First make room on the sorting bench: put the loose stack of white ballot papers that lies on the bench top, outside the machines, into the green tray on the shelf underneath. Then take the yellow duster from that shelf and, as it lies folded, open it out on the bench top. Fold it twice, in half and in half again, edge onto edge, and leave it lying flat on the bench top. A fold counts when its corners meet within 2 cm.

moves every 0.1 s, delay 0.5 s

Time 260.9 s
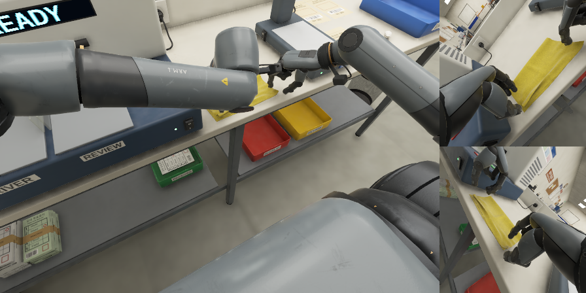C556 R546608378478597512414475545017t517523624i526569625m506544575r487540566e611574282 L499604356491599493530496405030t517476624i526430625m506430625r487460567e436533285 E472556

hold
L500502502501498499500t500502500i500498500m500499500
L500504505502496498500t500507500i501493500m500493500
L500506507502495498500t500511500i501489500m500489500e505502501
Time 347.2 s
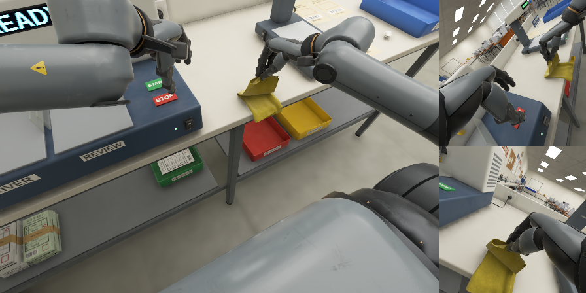C556 R530595374466594508455476586000t516541624i524553625m506552625r487548621e614568280 L477570343504598517479518404064t517493623i527413625m506413625r487460567e395518259 E472556

R488505519487500492500
R491502512492499495500
R496500504
hold
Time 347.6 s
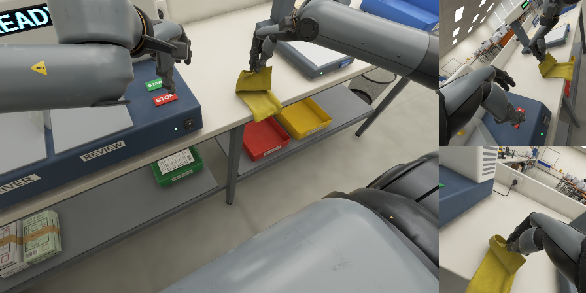C556 R526594382478596485454503588000t516542624i524553625m506552625r487548621e608553299 L477570343504598517479518404064t517493623i527413625m506413625r487460567e395518259 E472556

hold
hold
hold
hold
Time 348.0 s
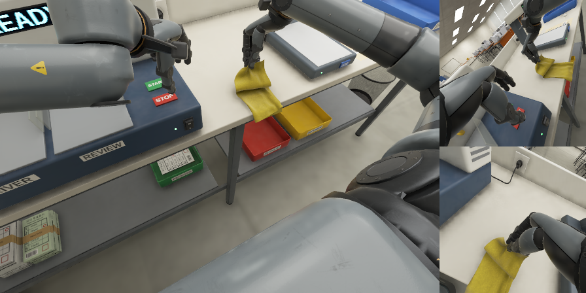C556 R523596388488594467455525586000t516542624i524553625m506552625r487548621e597558313 L477570343504598517479518404064t517493623i527413625m506413625r487460567e395518258 E472556

hold
R497502505497500497500
R494505512493499495500
R491507515492499494500
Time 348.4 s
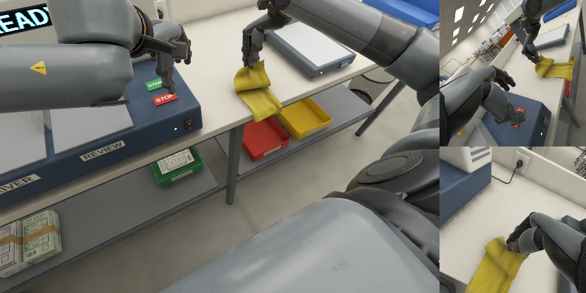C556 R523596388488594467455524586000t516542624i524553625m506552625r487548621e596558314 L477570343504598517479518404064t517493623i527413625m506413625r487460567e395518259 E472556

R491507514492499493500
R492506513493499493500
R492506512493499494500
R493508512493499494500
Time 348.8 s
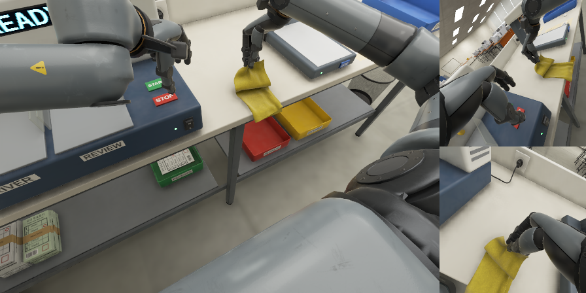C556 R522596389489593466456526586000t516542624i524553625m506552625r487548621e594559315 L477570343504598517479518404064t517493623i527413625m506413625r487460567e395518259 E472556

R493509512494500495500
R493510512494500496500
R494510512494500496500
R494510511494500496500
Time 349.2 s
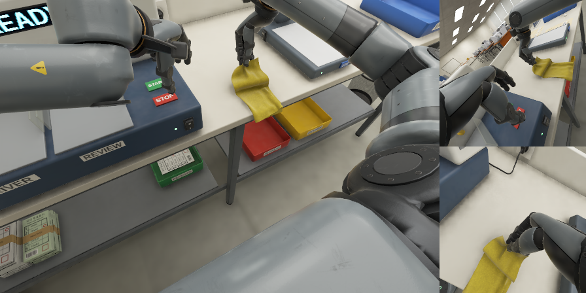C556 R519599395498589454458541581000t516542624i524553625m506552625r487548621e582562324 L477570343504598517479518404064t517493623i527413625m506413625r487460567e395518259 E472556

R494510510494500496500
R496506506
hold
hold
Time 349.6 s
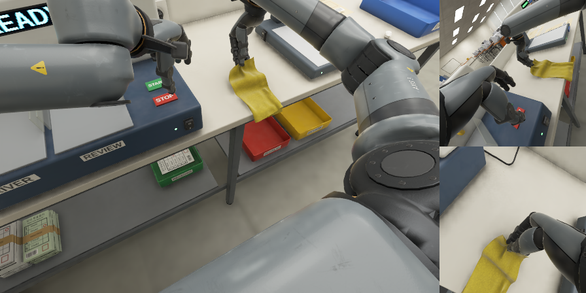C556 R517603400505583445460552575000t516542624i524553625m506552625r487548621e569562331 L477570343504598517479518404064t517493623i527413625m506413625r487460567e395518259 E472556

hold
hold
R499503500499499497500
R500506499499497495500
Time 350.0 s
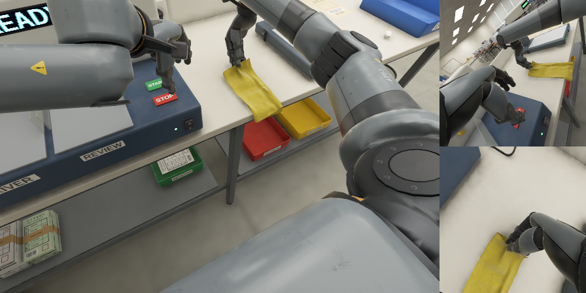C556 R515607403509578438463560570000t516542624i524553625m506552625r487548621e556561335 L477570343504598517479518404064t517493623i527413625m506413625r487460567e395518258 E472556

R500506498499496495500
R501506498499497495500
R501505497499498496500
R501504497499498497500
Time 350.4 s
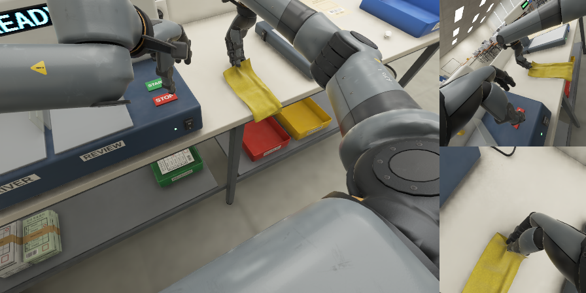C556 R514607404509578438463560571000t516542624i524553625m506552625r487548621e556561335 L477570343504598517479518404064t517493623i527413625m506413625r487460567e395518259 E472556

R501502498500498498500
R500500500500499499500
R500500500
hold
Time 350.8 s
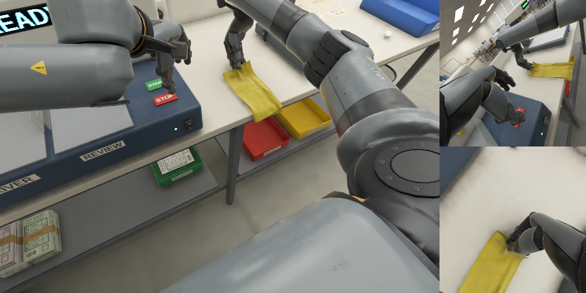C556 R515609403517576437465564568000t516542624i524553625m506552625r487548621e553561335 L477570343504598517479518404064t517493623i527413625m506413625r487460567e395518259 E472556

Rt502513495
R499498501502500501500t502506498i500496499m500501499r500505501
R499497503503500501500t501492499i501508500m500511499r499511501
R498497504504500502500t501483499i501515500m500514499r498520500
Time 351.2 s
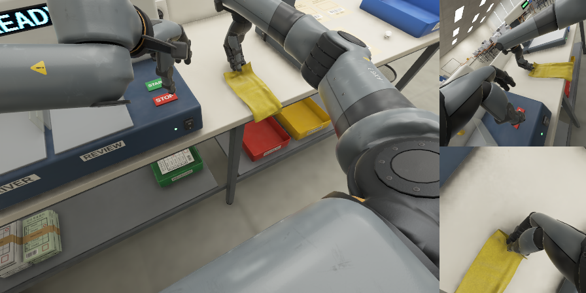C556 R515610402521575437465566567000t516542624i524553625m506552625r487548621e552561335 L477570343504598517479518404064t517493623i527413625m506413625r487460567e395518259 E472556

R497497505505500503500t501482499i502517499m500514500
R496496506506500504500i501512499m500510501r499511499
R496495508508500504500t500495500
R497493506510500505500i500501500m500502500r500502500
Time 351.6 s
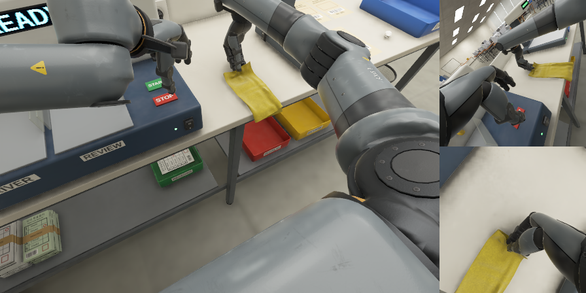C556 R515610402521576438465565567000t515541624i524553626m506552625r487549621e552561335 L477570343504598517479518404064t517493623i527413625m506413625r487460567e395518259 E472556

R498490503511501507500
R502485498512501509500
R504482494513501510500e542501485
R505480491514501510500e543498483
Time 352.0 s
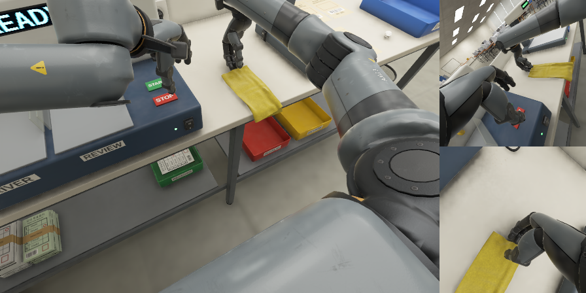C556 R514609405517581444462558572028t517524623i526569625m506568624r486568621e555561335 L477570343504598517479518404064t517493623i527413625m506413625r487460567e395518259 E472556

R504481491513500509500e537496483
R502489494508500506500
hold
hold
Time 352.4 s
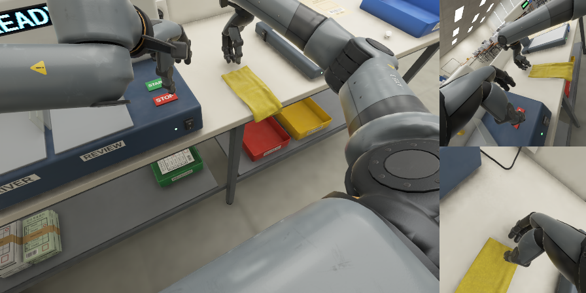C556 R513605407509590458458542581030t517523623i526570625m506570625r485570621e566563332 L477570343504598517479518404064t517493623i527413625m506413625r487460567e395518259 E472556

R499500501
R502499497501500501500t500498500i500503500m500503500r500503500
R510500483505500505500t500495500i500505500m500505500r500505500
R518500469509501510500
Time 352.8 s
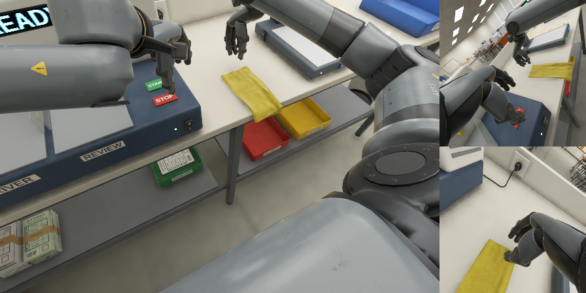C556 R514598405498597476455521587030t517523623i526570625m506570625r485570621e581562325 L477570343504598517479518404064t517493623i527413625m506413625r487460567e395518259 E472556

R520499465510501511500
R518499467510500511500r500501500e544472457 L501499499
R514501471508500510500e535465461
R511502474507500508500e526478465
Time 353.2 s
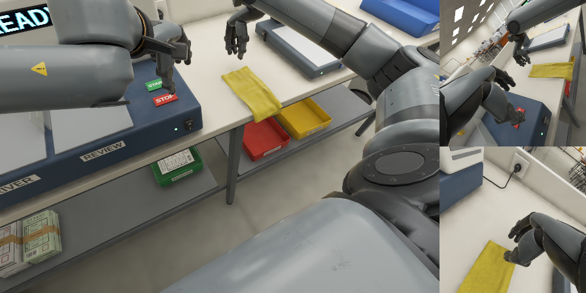C556 R514598404497597476455520587031t517523623i526571625m506571625r485571621e582562324 L477570343504598517479518404064t517493623i527413625m506413625r487460567e395518258 E472556

R509502476506499507500e520500468
R511501477506499508500e518521466 L501499500
R515503473509500508500e518537456
R518504469513500508500
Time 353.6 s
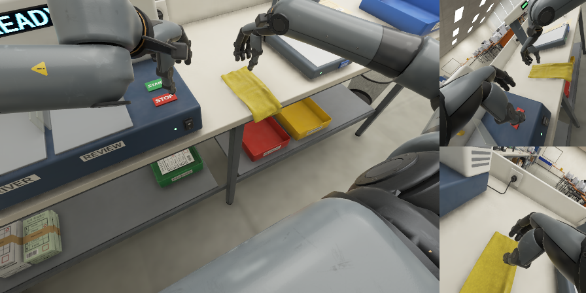C556 R521598392482598491454500589040t516519623i526575625m506575625r485575621e602556308 L477570343504598517479518404064t517493623i527413625m506413625r487460567e395519259 E472556

R519505466515500508500e512535438 L500500499
R519506466515500508500e507528434
R518507468515500508500e500523436 L499500500
R516509471516500509500e496517439
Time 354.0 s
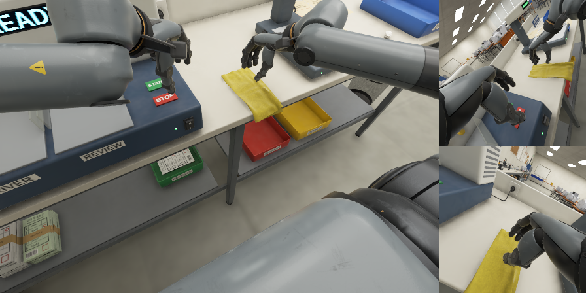C556 R525598381471596501454485587040t516518623i526575625m506575625r485575621e612554292 L477570343504598517479518404064t517493623i527413625m506413625r487460567e395518259 E472556

R513511474515500509500e494508448
R511512477515500509500e495499459
R510513479515500509500
R511514481515500509500
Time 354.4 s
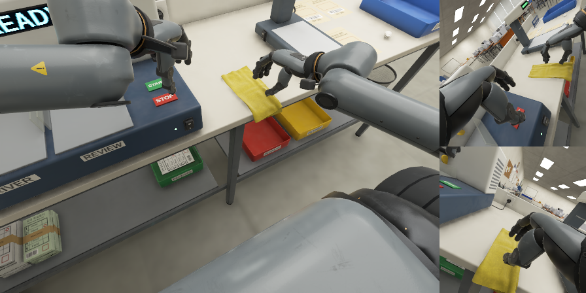C556 R532600368460589521457461581040t516518623i526575625m506575625r485575621e617569266 L477570343504598517479518404064t517493623i527413625m506413625r487460567e395518259 E472556

R510515483515500509500
R509517485515500509500
R506519488516500508500
R504521492516500508500
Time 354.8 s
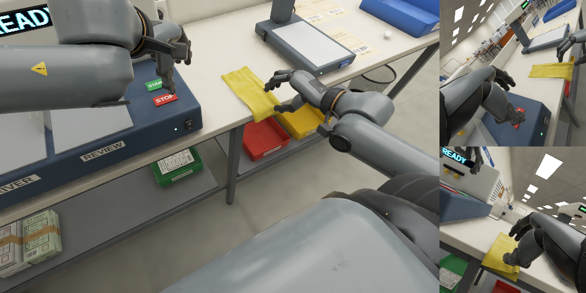C556 R538603357449576541464438569040t516518623i526575625m506575625r485575621e614573243 L477570343504598517479518404064t517493623i527413625m506413625r487460567e395518259 E472556

R502523495515500509500
R502524497515500509500
R501517498511500506500
R500507499
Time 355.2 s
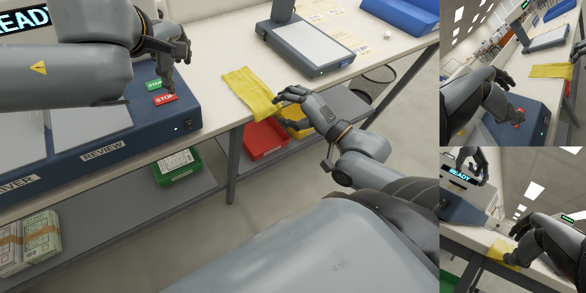C556 R542608350441557557473419552040t516518623i526575625m506575625r485575621e614569237 L477570343504598517479518404064t517493623i527413625m506413625r487460567e395518259 E472556

hold
hold
R497503506505500503500
R494507513511500506500
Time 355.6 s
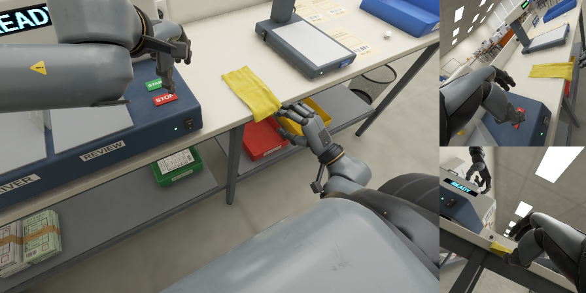C556 R543617347436534569484406531040t516518623i526575625m506575625r485575621e612578241 L477570343504598517479518404064t517493623i527413625m506413625r487460567e395518259 E472556

R492507515512500506500
R492505514509499505500
R492502513506500503500
R493500512504500502500
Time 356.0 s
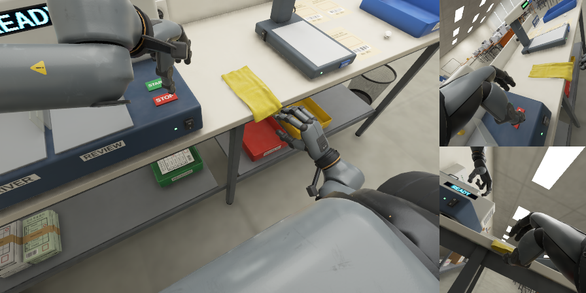C556 R543618347435530570486405527040t516518623i526575625m506575625r485575621e611580242 L477570343504598517479518404064t517493623i527413625m506413625r487460567e395518259 E472556

R494500512503500501500
R494500511502500501500
R496496507501500501500
R499493503
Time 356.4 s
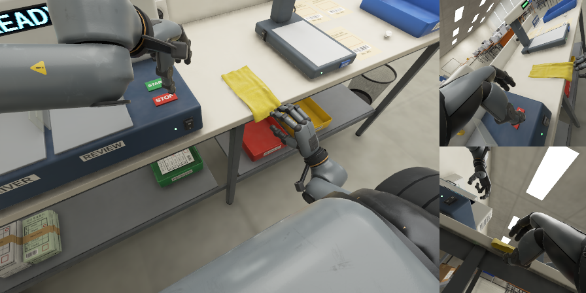C556 R540621353433513573494401512040t516518623i526575625m506575625r485575621e606591250 L477570343504598517479518404064t517493623i527413625m506413625r487460567e395518258 E472556

R501491499
R501491498e505493498
R501491497499500499500
R501491497498500498500
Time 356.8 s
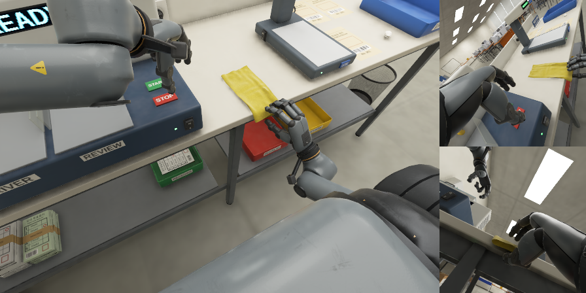C556 R538620358432508573496400507040t516518623i526575625m506575625r485575621e603596255 L477570343504598517479518404064t517493623i527413625m506413625r487460567e395518259 E472556

R501491498496500498500
R501490499495500498500
R501490500495500497500
R499491501494500497500
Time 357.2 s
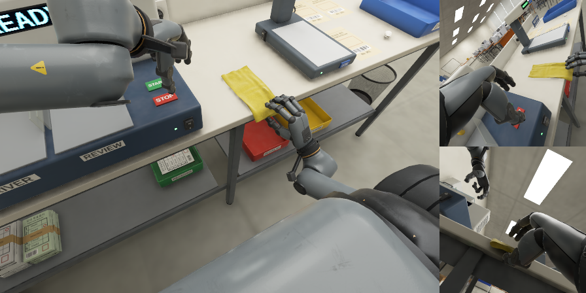C556 R537617358432507573497400507040t516518623i526575625m506575625r485575621e604594255 L477570343504598517479518404064t517493623i527413625m506413625r487460567e395518259 E472556

R498491503492500496500
R497492504492500495500
R498495503495500497500
hold
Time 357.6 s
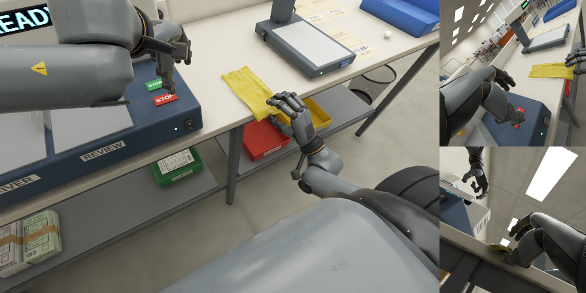C556 R538613358433513573494401512040t516518623i526575625m506575625r485575621e607590252 L477570343504598517479518404064t517493623i527413625m506413625r487460567e395518259 E472556

hold
hold
hold
R500500500
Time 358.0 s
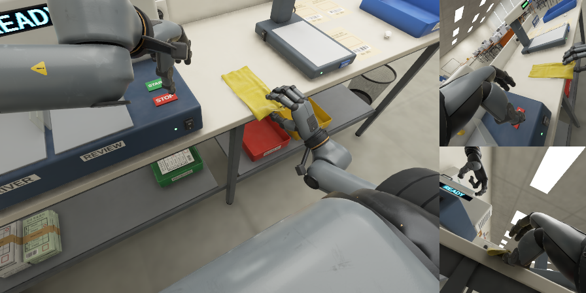C556 R537610359434525571488403523040t516518623i526575625m506575625r485575621e609586250 L477570343504598517479518404064t517493623i527413625m506413625r487460567e395518259 E472556

R500500501
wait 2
R500500500
hold
R500502500t500505500i499495500m500495500r500495500
R500504499
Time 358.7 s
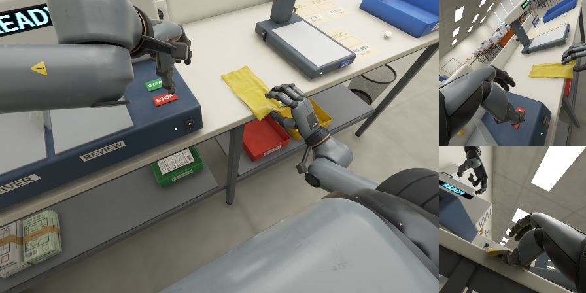C556 R537610359434527570487404524040t516518623i526575625m506575625r485575621e610586250 L477570343504598517479518404064t517493623i527413625m506413625r487460567e395518259 E472556

R501505498t500505500i499494500m500495500r500495500
R501506498t500504500i499494500m500495500r500495500
R500505498t500504500i499494500m500495500r500495500
R500503499t500504500i499494500m500495500r500495500
R501502500t500504500i499494500m500495500r500495500
Rt500504500i499494500m500495500r500495500
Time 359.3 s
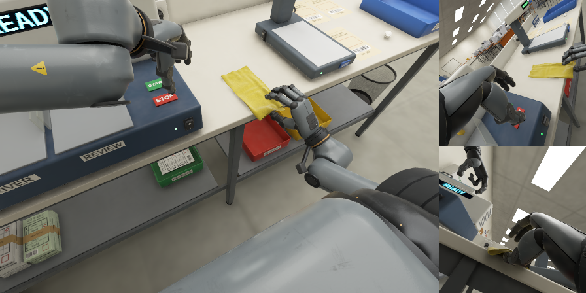C556 R537611359434527570487404524033t517522623i526571625m506571625r485571621e609586250 L477570343504598517479518404064t517493623i527413625m506413625r487460567e395518259 E472556

Rt500504500i499494500m500495500r500495500
Rt500504500i499494500m500495500r500495500
Rt500505500i499493500m500495500r500495500
Rt500505500i499493499m500495500r500495500
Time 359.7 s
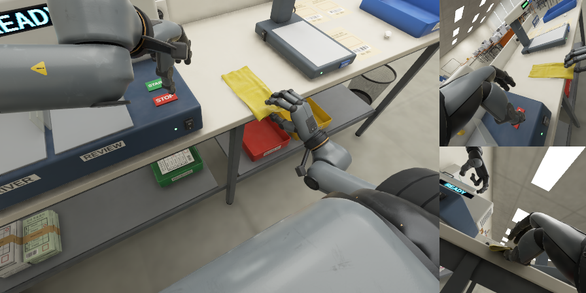C556 R537613358434527570487404524022t517526623i525564625m506565625r486566621e609586250 L477570343504598517479518404064t517493623i527413625m506413625r487460567e395518259 E472556

Rt500505500i499493499m500495500r500495500
Rt500505500i500495499m500495500r500495500
Rt500505500m500494500r500495500
Rt500507500m500494500r500495500
